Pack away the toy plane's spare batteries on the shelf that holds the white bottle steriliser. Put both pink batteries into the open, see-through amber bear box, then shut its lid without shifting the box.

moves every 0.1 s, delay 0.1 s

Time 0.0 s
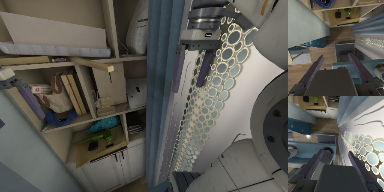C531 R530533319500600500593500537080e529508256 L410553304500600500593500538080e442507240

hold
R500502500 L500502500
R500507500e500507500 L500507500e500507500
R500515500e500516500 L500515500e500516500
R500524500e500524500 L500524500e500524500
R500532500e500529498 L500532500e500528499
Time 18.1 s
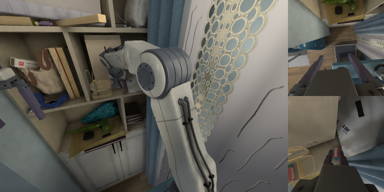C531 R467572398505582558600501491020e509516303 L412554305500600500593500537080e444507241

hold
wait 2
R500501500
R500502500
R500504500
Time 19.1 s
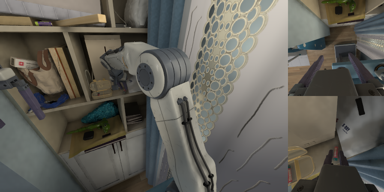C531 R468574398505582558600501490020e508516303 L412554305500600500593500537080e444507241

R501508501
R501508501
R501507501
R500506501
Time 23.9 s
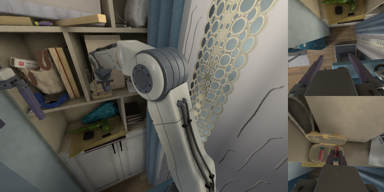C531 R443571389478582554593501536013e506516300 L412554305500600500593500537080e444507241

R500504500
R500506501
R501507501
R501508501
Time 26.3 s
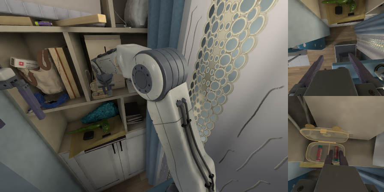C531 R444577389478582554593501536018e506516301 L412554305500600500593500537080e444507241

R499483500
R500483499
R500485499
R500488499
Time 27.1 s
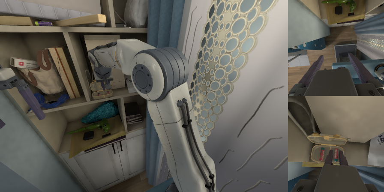C531 R443569389478582554593501536018e506516300 L412554305500600500593500537080e444507241

hold
R499497499500500500522
R498494498501500500500
R496489498502500501500
R495485497504500502500
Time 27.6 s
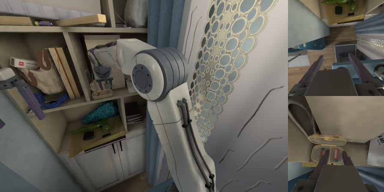C531 R443569389478582554593501536040e506516300 L412554305500600500593500537080e444507241

R493480497505500502500
R491476497506500503500
R489474499507500503500
R488473502508500503500
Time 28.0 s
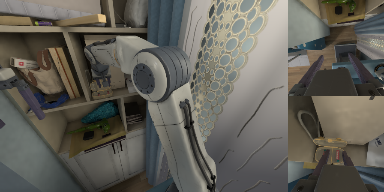C531 R441563388477579557593501536040e507515298 L412554305500600500593500537080e444507241

R486474506508500503500
R485477510507500503500
R485483514507500503500
R487489516506500502500
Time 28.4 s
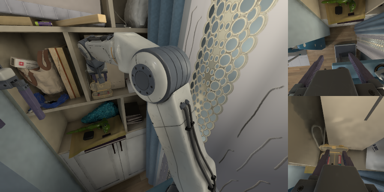C531 R437555389474573563593501536040e506515298 L412554305500600500593500537080e444507241

R490493514505500502500
R493496511
R496498507502500501500
hold
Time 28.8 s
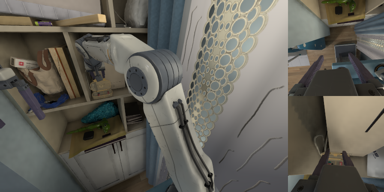C531 R434553394473569567593501536040e503517300 L412554305500600500593500537080e444507241

hold
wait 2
R499501501
R499501502
R498502504
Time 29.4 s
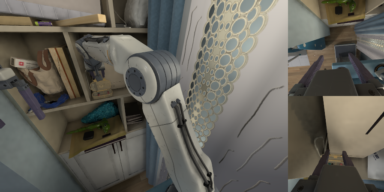C531 R433552395473568568593501536040e503517300 L412554305500600500593500537080e444507241

R498503506
R498504506
R498505506
R499504504
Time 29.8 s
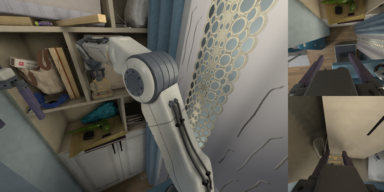C531 R433553396473568568593501536040e502518302 L412554305500600500593500537080e444507241

R499504502
R499504501
hold
hold
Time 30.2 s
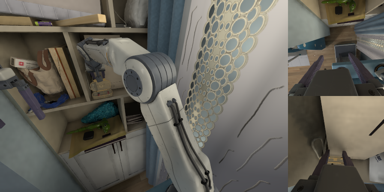C531 R432555397473568568593501536040e502518302 L412554305500600500593500537080e444507241

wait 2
R500500499
R501500498
R502500496
R503500494
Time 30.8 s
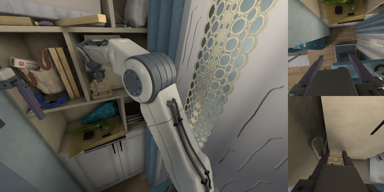C531 R432555397473568568593501536040e502518302 L412554305500600500593500537080e444507241

R503501493
R503501493
R503502493
R503502493
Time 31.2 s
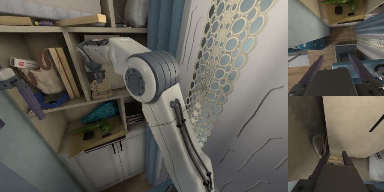C531 R433555395473568568593501536040e503517301 L412554305500600500593500537080e444507241

R503501493
R503501492
R503501492
R503502492
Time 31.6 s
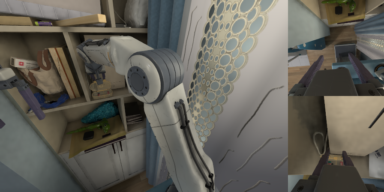C531 R434556393473568568593501536040e504516299 L412554305500600500593500537080e444507241

R503502492
R503502493
R503502493
R503502493
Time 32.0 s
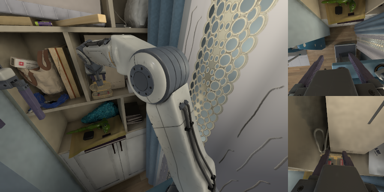C531 R435556391473568568593501536040e506515297 L412554305500600500593500537080e444507241

R503503493
R503503493
R503504493
R503504493
